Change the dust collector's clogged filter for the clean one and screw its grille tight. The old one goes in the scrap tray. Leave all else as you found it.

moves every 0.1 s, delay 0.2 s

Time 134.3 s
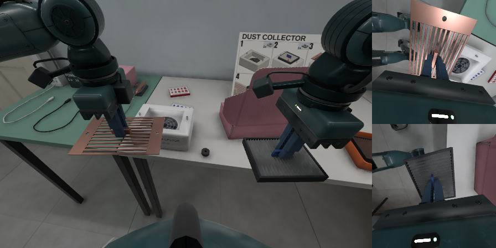C542 R549565294502600499501501600005e618528273 L455561305505600498503502600011e390523287 E500542

B506536486
B506535486
B506534487
B506532487
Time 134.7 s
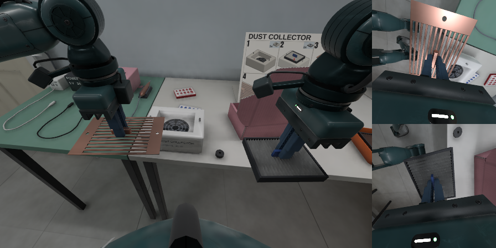C542 R550564296502600499501501600005e619527276 L456560308505600498503502600011e391522289 E500542

B506530488
B505529488
B505528489
B505527490
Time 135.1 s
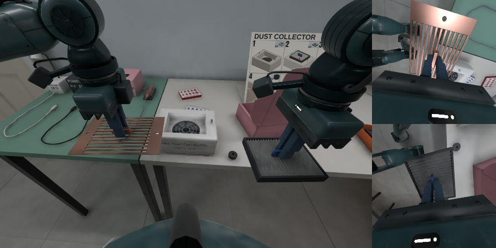C542 R550561300502600499500501600005e619523280 L456556311505600498502502600011e391519292 E500542

B504525490
B504523491
B504521492
B504520492
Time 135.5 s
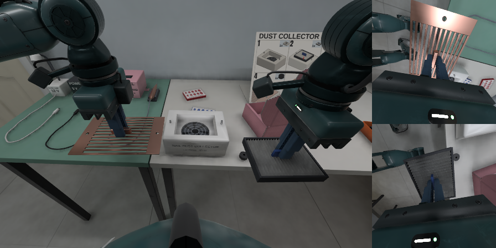C542 R551563298502600499500501600005e620525278 L457558309505600498502502600011e392521290 E500542

B503518492
B502516494
B502514495
B502512495
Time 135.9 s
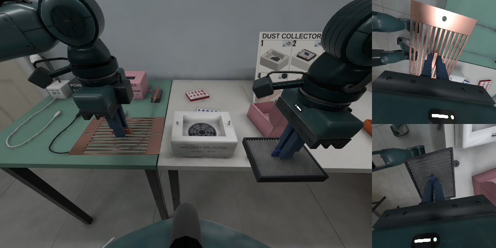C542 R550566301502600499501501600005e619529280 L456562313505600498503502600011e391524295 E500542

B502510496
B502508497
B501506497
B501504498
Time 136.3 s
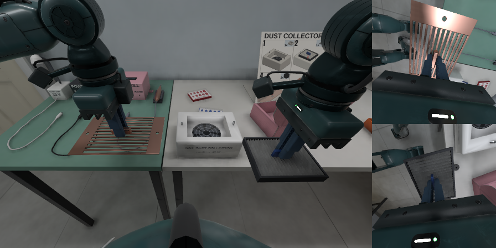C542 R552565297502600499500501600005e621527277 L458560308505600498502502600011e393522290 E500542

B500503499
hold
hold
hold
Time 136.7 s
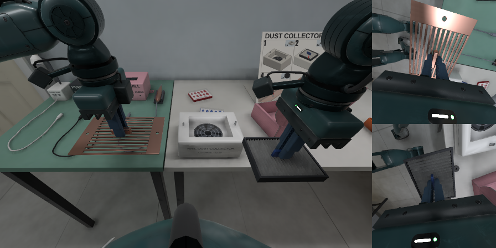C542 R554560301502600499501501600005e622523280 L460556313505600498503502600011e394518296 E500542

hold
hold
R490501512
R480502525
R475503531
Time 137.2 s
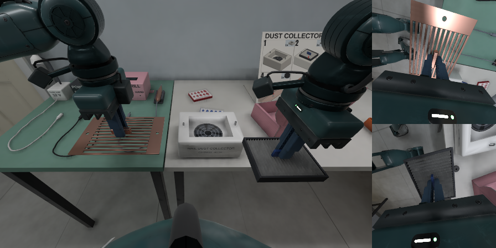C542 R554560301502600499501501600005e622523280 L460556313505600498503502600011e394518296 E500542

R475502532
R476501531
R476501531
R477500531
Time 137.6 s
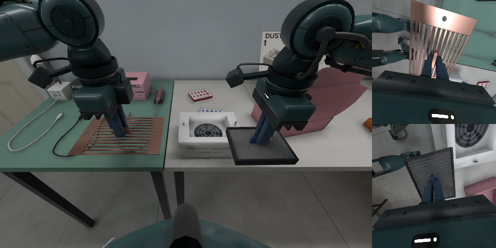C542 R545561313502600498501502600005e612522291 L460555313505600498503502600011e394518296 E500542

R477500531
R476501530e473496517
R477502529e474497515
R482503523e479498511
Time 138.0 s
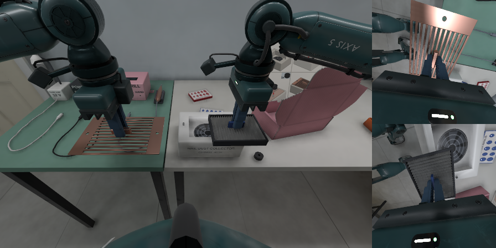C542 R535561326502600498501502600005e601521301 L460555313505600498503502600011e394518296 E500542

R488505517
R490505514
R491505513
R491505513
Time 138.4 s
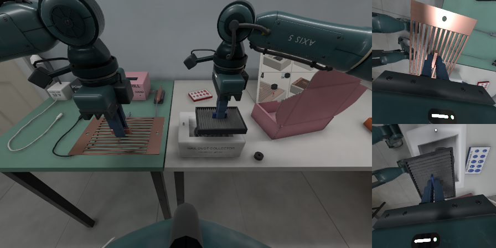C542 R528563337502600499501501600005e592520306 L460556313505600498503502600011e394518296 E500542

R491505513
R494506508
R497507503
R500508500
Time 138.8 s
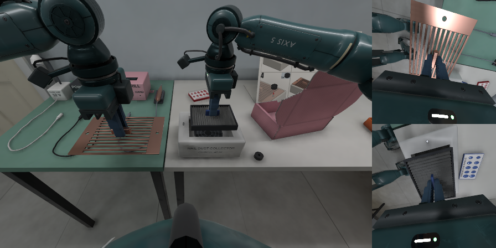C542 R524565342502600499501501600005e587521308 L460555313505600498503502600011e394518296 E500542

R501508499
R501507500
R501506500
R500504500
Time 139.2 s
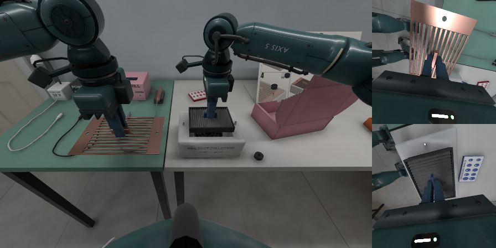C542 R523568343502600499501501600005e587523309 L460555313505600498503502600011e394518296 E500542

hold
R500500500
hold
hold
R500501500
